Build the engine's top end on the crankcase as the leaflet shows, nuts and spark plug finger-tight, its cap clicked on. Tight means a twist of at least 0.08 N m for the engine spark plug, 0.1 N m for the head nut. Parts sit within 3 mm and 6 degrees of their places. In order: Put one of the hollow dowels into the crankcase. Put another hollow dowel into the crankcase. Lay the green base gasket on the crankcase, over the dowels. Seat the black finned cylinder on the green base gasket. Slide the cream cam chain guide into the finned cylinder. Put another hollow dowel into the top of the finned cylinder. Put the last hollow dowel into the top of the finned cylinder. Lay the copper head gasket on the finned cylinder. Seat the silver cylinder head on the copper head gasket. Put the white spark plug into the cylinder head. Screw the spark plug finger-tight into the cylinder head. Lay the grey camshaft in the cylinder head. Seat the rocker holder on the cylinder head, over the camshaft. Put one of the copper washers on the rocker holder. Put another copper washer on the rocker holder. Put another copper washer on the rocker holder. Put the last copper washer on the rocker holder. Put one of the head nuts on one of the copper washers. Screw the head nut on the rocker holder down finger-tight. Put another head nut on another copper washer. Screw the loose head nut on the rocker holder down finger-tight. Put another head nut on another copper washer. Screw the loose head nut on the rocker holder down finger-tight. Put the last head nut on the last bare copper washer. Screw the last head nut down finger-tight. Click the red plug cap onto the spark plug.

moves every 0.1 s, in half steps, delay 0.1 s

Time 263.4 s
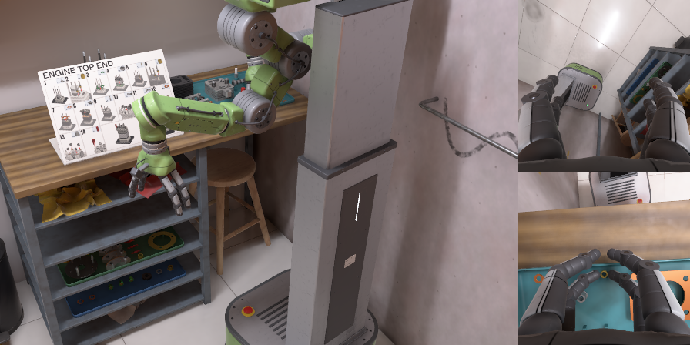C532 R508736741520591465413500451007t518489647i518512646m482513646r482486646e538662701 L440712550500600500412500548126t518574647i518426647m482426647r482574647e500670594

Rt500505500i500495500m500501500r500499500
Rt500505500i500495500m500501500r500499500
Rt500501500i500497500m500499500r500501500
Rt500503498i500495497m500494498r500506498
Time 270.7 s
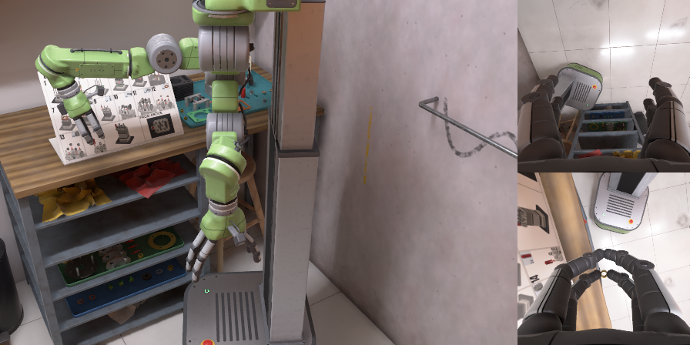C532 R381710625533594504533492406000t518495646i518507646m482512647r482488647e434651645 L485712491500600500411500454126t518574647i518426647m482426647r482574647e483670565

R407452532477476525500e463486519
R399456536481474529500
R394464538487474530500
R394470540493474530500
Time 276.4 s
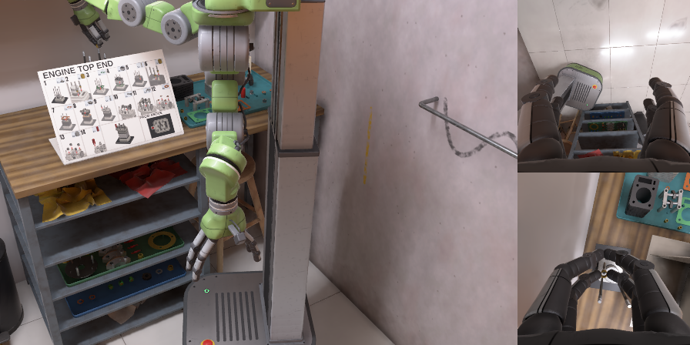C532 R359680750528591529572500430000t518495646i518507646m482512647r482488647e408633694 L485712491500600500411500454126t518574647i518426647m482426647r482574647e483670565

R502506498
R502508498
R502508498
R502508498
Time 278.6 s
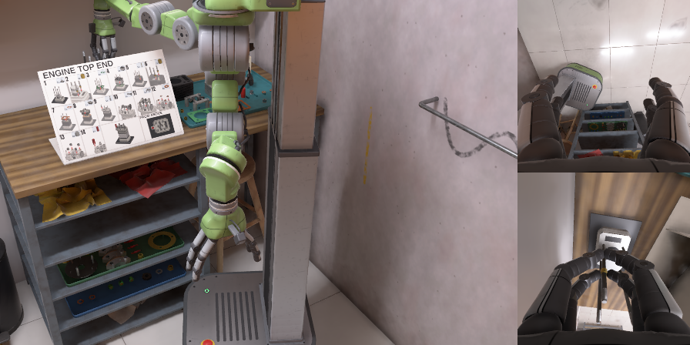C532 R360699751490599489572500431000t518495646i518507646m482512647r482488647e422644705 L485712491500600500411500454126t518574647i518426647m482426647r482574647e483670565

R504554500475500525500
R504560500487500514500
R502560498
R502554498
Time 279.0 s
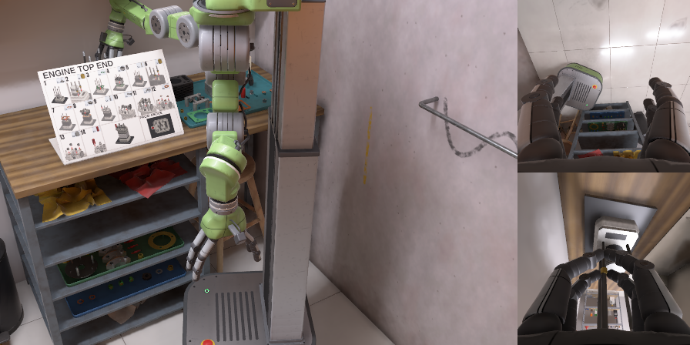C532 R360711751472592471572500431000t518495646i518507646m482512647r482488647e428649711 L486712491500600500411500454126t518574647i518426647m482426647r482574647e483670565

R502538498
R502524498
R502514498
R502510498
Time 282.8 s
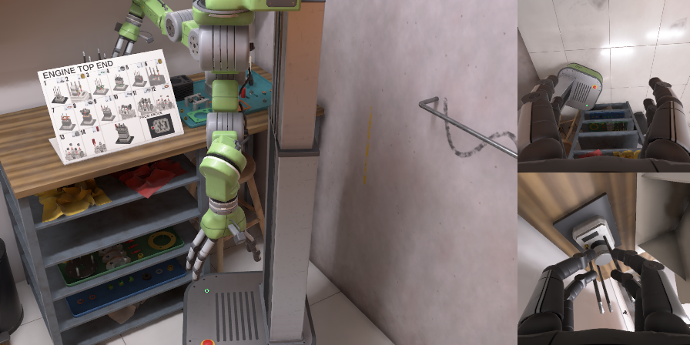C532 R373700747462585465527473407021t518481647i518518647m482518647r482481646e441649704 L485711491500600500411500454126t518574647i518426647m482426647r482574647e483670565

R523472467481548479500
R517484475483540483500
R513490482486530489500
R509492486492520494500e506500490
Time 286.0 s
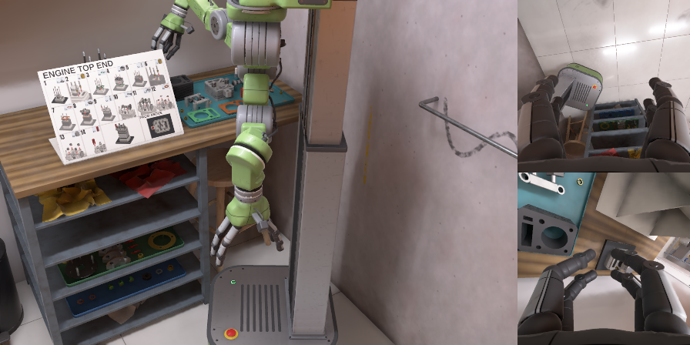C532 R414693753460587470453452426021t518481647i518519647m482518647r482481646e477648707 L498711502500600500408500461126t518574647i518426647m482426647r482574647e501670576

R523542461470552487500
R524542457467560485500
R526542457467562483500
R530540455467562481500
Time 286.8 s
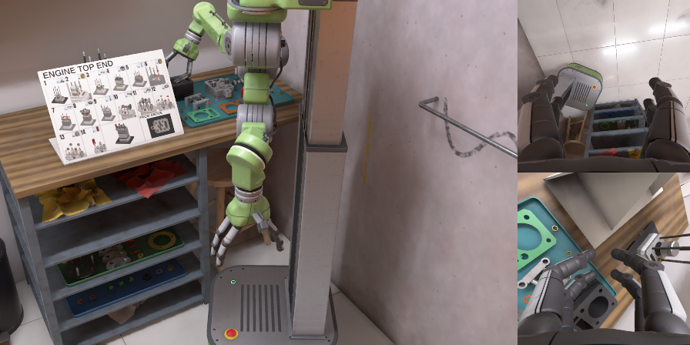C532 R424710736453583470412455514021t518481647i518519647m482518647r482481646e489658688 L498712502500600500408500461126t518574647i518426647m482426647r482574647e501669576

R532534447463562481500
R532534445463562483500
R530532445463560483500
R526530447465554485500
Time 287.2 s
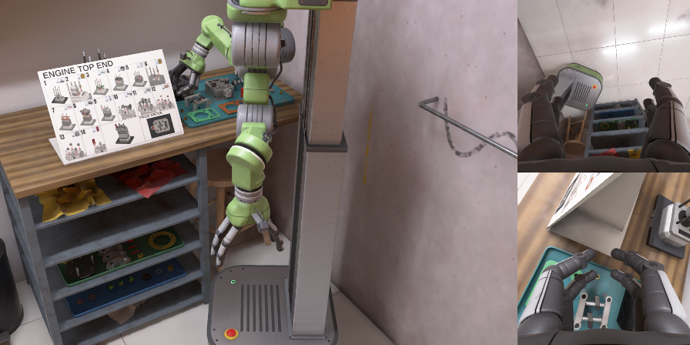C532 R431717724449581471425476562021t518481647i518519647m482518647r482481646e496662676 L498712502500600500408500461126t518574647i518426647m482426647r482574647e501669576

R522530453468546487500
R517532463474534491500
R513534476482524495500
R508534488490512496500
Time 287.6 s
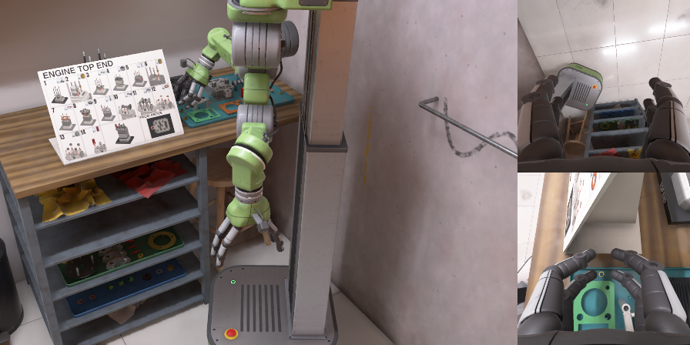C532 R435724715447579470447497585021t518481647i518519647m482518647r482481646e500663666 L498712502500600500408500461126t518574647i518426647m482426647r482574647e501669576

R502532496
R500526500
R500518500
R502508500
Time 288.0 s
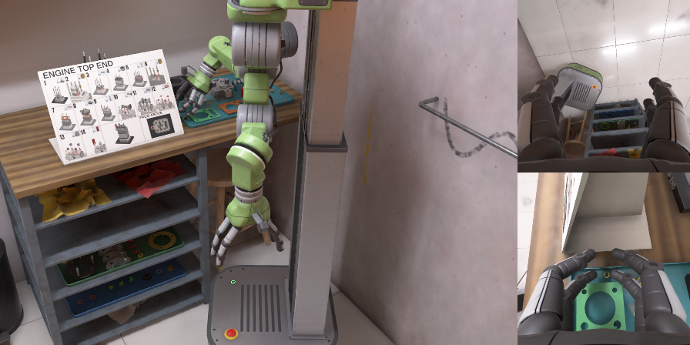C532 R435730714447579469450501587021t518481647i518519647m482518647r482481646e500665666 L498712502500600500408500461126t518574647i518426647m482426647r482574647e501669576

hold
hold
R500500500
hold
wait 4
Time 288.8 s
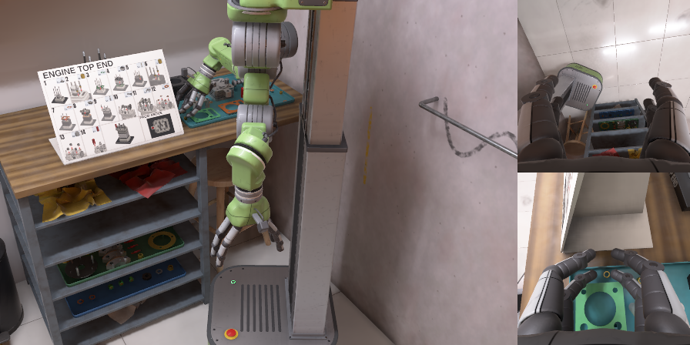C532 R435731714447579469450500587021t518481647i518519647m482518647r482481646e500665666 L498712502500600500408500461126t518574647i518426647m482426647r482574647e501669576

hold
hold
R500502502
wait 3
R498508504
R496516508
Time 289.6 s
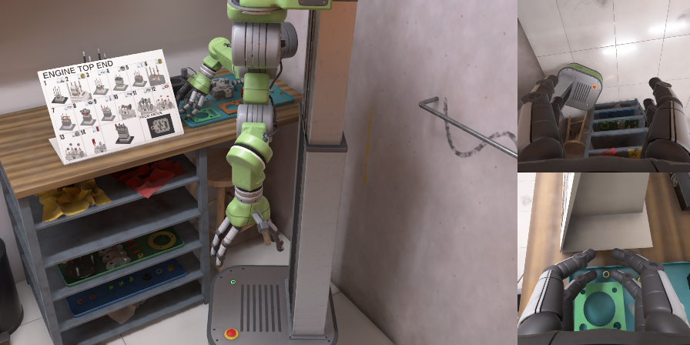C532 R435731715447579469450500587021t518481647i518519647m482518647r482481646e500665666 L498712502500600500408500461126t518574647i518426647m482426647r482574647e501669576

R498518506e498520506 Le500498500
R500518504
R500514500
R500508500
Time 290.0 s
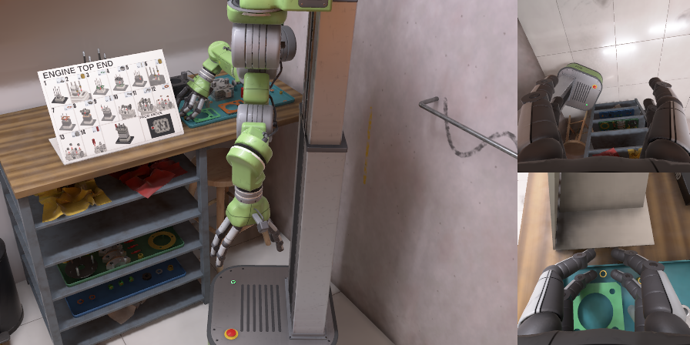C532 R435735716447579469450500587021t518481647i518519647m482518647r482481646e500669667 L498712502500600500408500461126t518574647i518426647m482426647r482574647e501669576

hold
R502504498
Rm500501500
hold
Rt500503500i500497500m500497500r500502500
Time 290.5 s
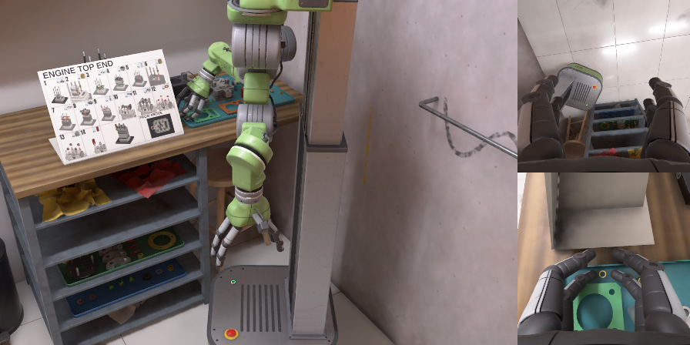C532 R435735716447579469450500587021t518481647i518519647m482518646r482481646e500669667 L498712502500600500408500461126t518574647i518426647m482426647r482574647e501669576

Rt500505500i500495500m500496500r500504500
Rt500505500i500495500
Rt500505500i500495500m500495500r500504500
Rt500505500i500495500m500495500r500504500
Rt500505500i500495500m500495500r500504500
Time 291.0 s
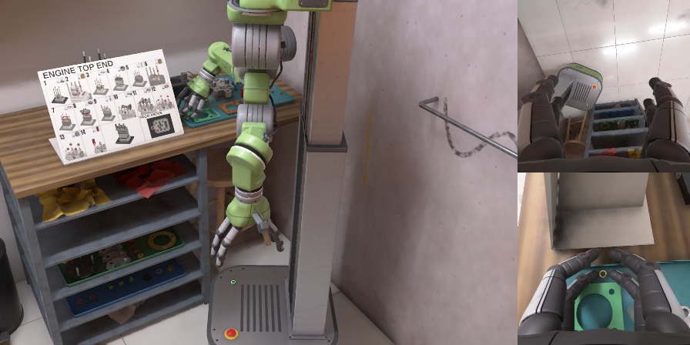C532 R435735716447579469450500587011t518487647i518514647m482516646r482485646e500669667 L498712502500600500408500461126t518574647i518426647m482426647r482574647e501669576

Rt500505500i500495500m500495500r500504500
Rt500505500i500495500m500495500r500504500
Rt500504500i500495500m500499500r500499500
Rt500502499i500495498m500495498r500505498
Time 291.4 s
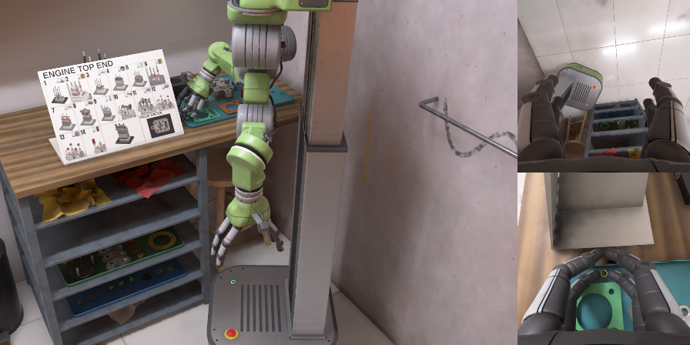C532 R435735716447579470450500587000t518493647i518508647m482513647r482488647e500669667 L498712502500600500408500461126t518574647i518426647m482426647r482574647e501669576

Rt500503498i500494497m500493497r500507497
Rt500505497i500492496m500490497r500509497
Ri500493497
Rt500505498
hold
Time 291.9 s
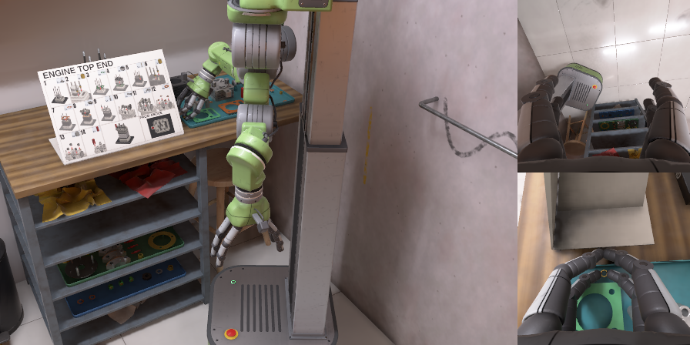C532 R435735716447579469450500587000t518494646i518506646m482512647r482489646e500669667 L498712502500600500408500461126t518574647i518426647m482426647r482574647e501669576

R500498498
R500490498
R500480500
R502476500
R502484500
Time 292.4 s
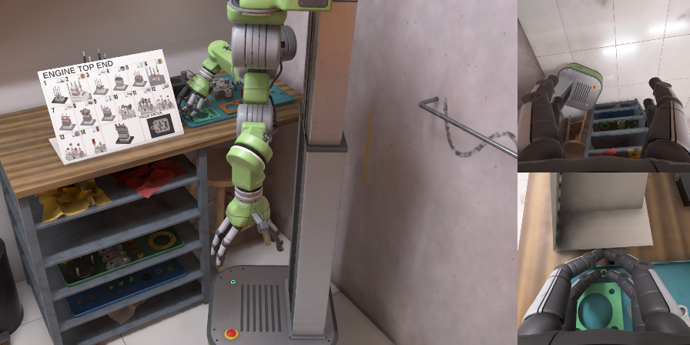C532 R435734716447579469450500587000t518494646i518506646m482511647r482488647e500668667 L498712502500600500408500461126t518574647i518426647m482426647r482574647e501669576

hold
R500500500
hold
hold
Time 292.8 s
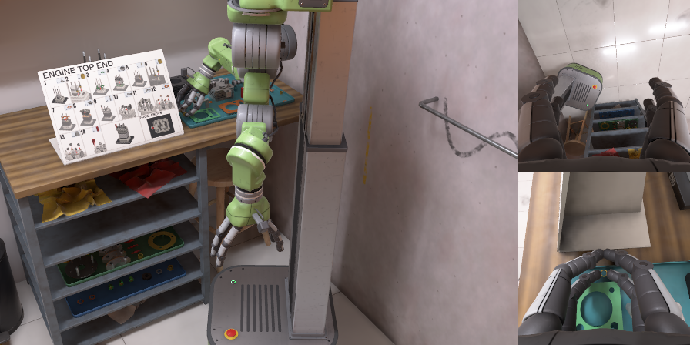C532 R435731716447579469450500587000t518494646i518506646m482511647r482488647e500667667 L498712502500600500408500461126t518574647i518426647m482426647r482574647e501669576

R492494508500504498500
R481488521498510498500
R469480533498516496500
R455472542498522494500
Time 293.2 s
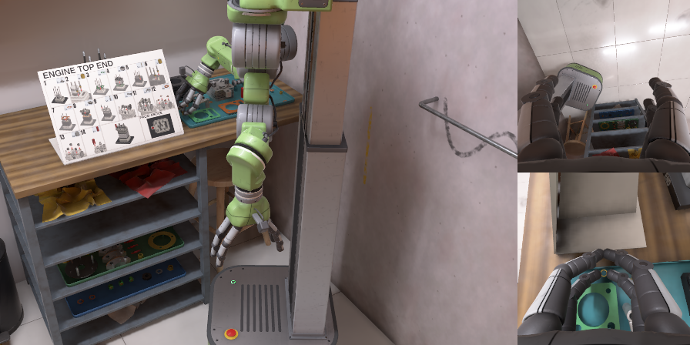C532 R433730718447579470453501588000t518494646i518506646m482511647r482488647e499667668 L498712502500600500408500461126t518574647i518426647m482426647r482574647e501669576

R440462548498524494500
R426454553498524494500
R416446551500524492500
R408438545502524494500
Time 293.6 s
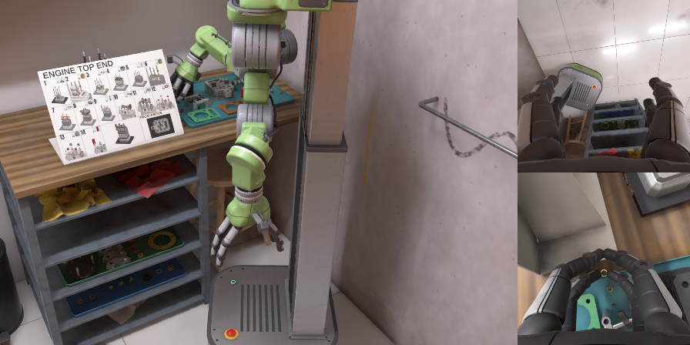C532 R423724726446581476466505594000t518494646i518506646m482511647r482488647e494665677 L498712502500600500408500461126t518574647i518426647m482426647r482574647e501669576

R405432535504520496500
R405426527506518498500
R407422517506518500500
R408418511506518502500
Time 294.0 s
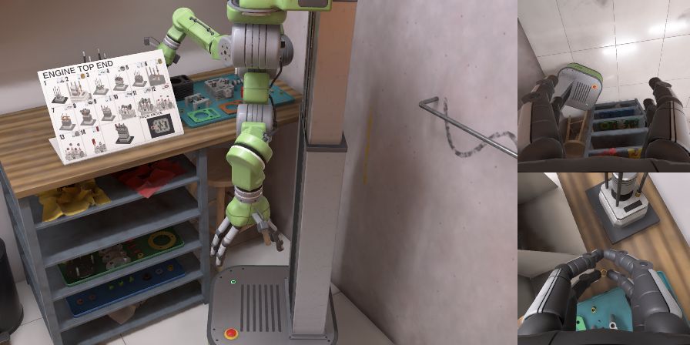C532 R401710736447584487483505598000t518494646i518506646m482511647r482488647e484660686 L498712502500600500408500461126t518574647i518426647m482426647r482574647e501669576

R412414505506516504500
R416412499504516506500
R422412493504516508500
R430416489502516510500
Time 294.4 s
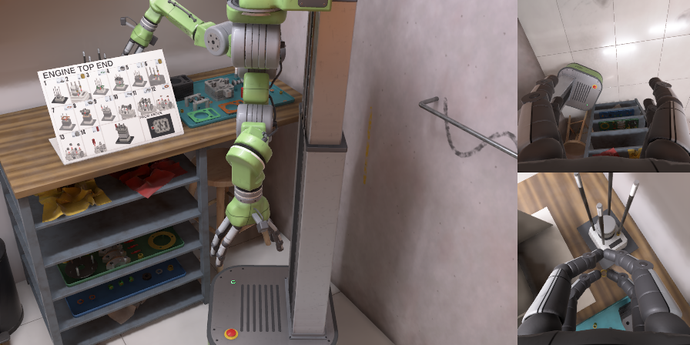C532 R381692738445583496495501600000t518494646i518506646m482511647r482488647e473653691 L498712502500600500408500461126t518574647i518426647m482426647r482574647e501669576

R444428488502514510500
R456442490502512508500
R472472491500508506500
R486498495500504504500
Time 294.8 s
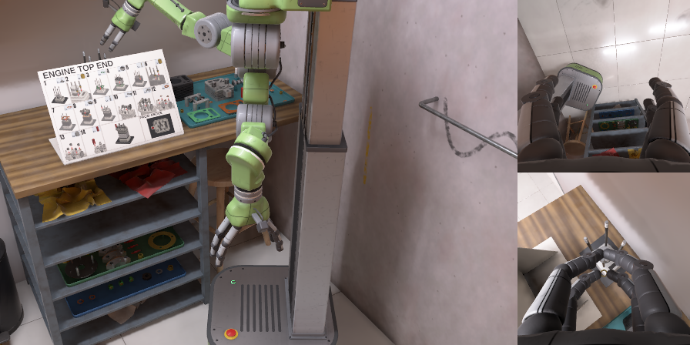C532 R368677736440580503505500600000t518494646i518506646m482511647r482488647e466648692 L498712502500600500408500461126t518574647i518426647m482426647r482574647e501669576

R496514498
R500512500
R502506500
hold
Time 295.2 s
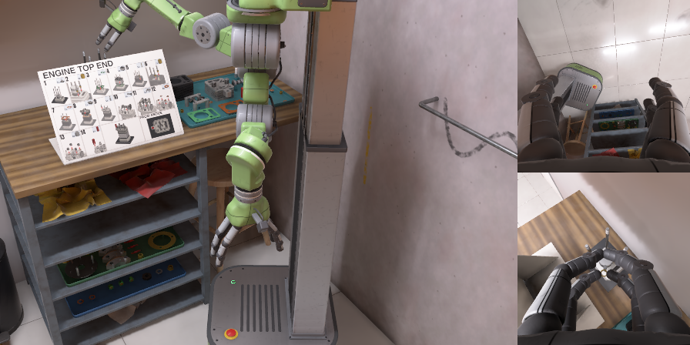C532 R366678736439579504507500600000t518494646i518506646m482511647r482488647e466649691 L498712502500600500408500461126t518574647i518426647m482426647r482574647e501669576

hold
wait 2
R504498498
hold
hold
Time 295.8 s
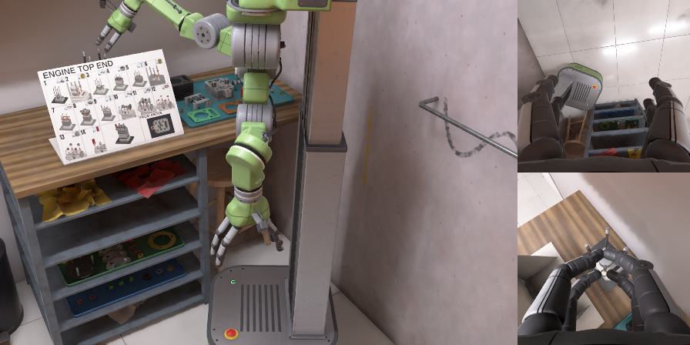C532 R366679735439579504507500600000t518494646i518506646m482511647r482488647e466649691 L498712502500600500408500461126t518574647i518426647m482426647r482574647e501669576

hold
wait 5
R496498502
R488498502
R486500503
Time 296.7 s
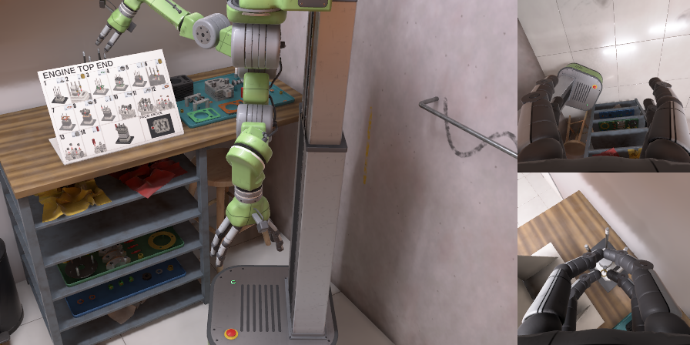C532 R365679736439579504507500600000t518494646i518506646m482511647r482488647e465649691 L498712502500600500408500461126t518574647i518426647m482426647r482574647e501669576

R490504502500500502500
R496504502
R502506500
R504508498
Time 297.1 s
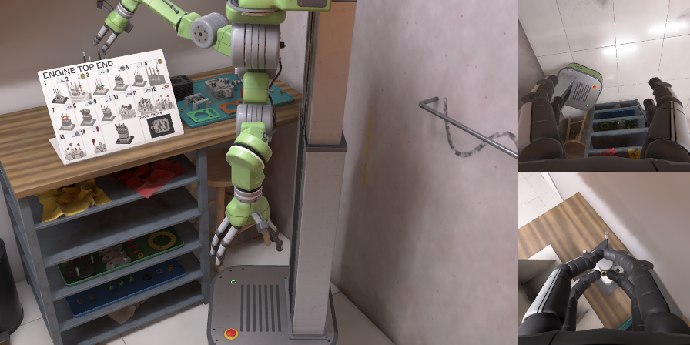C532 R363680736439579504507500600000t518494646i518506646m482511647r482488647e464649692 L498712502500600500408500461126t518574647i518426647m482426647r482574647e501669576

R504510498
R502510500
R502508500
R502504500
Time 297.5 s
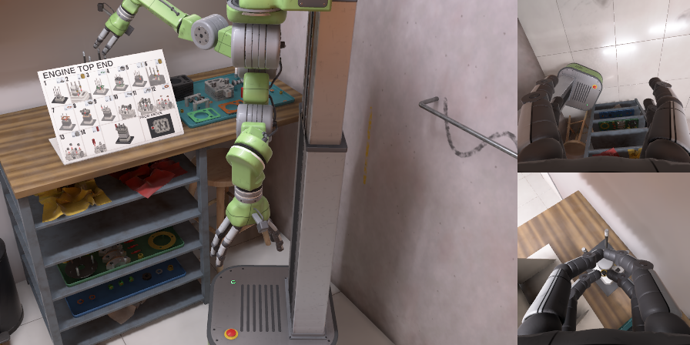C532 R363682736438579504507500600000t518494646i518506646m482511647r482488647e464650692 L498712502500600500408500461126t518574647i518426647m482426647r482574647e501669576

R502500498
hold
hold
hold
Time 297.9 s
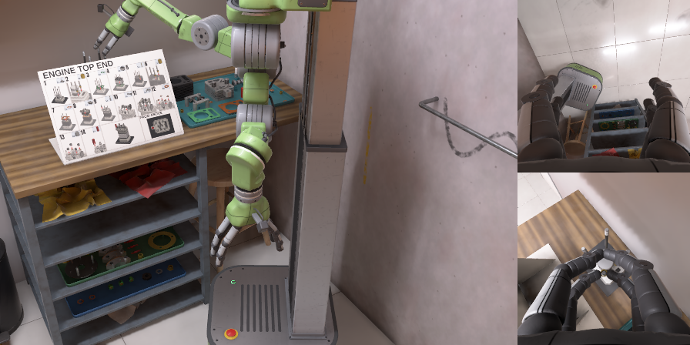C532 R363683736438579504507500600000t518494646i518506646m482511647r482488647e464650692 L498712502500600500408500461126t518574647i518426647m482426647r482574647e501669576

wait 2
R502512500e502494500
R502526500
R502544500
R504558500
